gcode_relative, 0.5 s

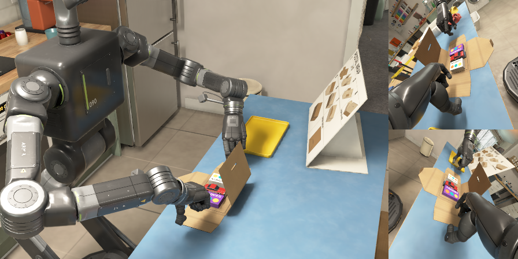R 418 -132 41, 3 11 -99, 23 97 11, 29, tips 16 16 107, 16 78 108, 6 44 74, -10 40 66, -21 39 59. L 417 172 43, 2 -7 -100, -33 94 -7, 37, tips 16 -10 115, 15 -80 112, 6 -44 75, -10 -40 66, -21 -39 60. Base. Camera 834 -1014 869, -36 79 -50, 92 39 -3

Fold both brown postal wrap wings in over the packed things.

T1 G91 G1 X0.8 Y2.1 Z-10.4 A-0.7 B0.3 C4.5 S29.5
T2 G91 G1 X0.4 Y4.0 Z-9.1 A-0.7 B-0.5 C-8.4 S27.5
T2 M100 (thumb) 0.2 -3.4 -2.3
T2 M100 (index) 0.9 2.6 -3.3
T2 M100 (middle) 0.0 0.0 -1.5
T2 M100 (ring) 0.0 0.0 -1.5
T2 M100 (little) -0.2 0.7 -0.6
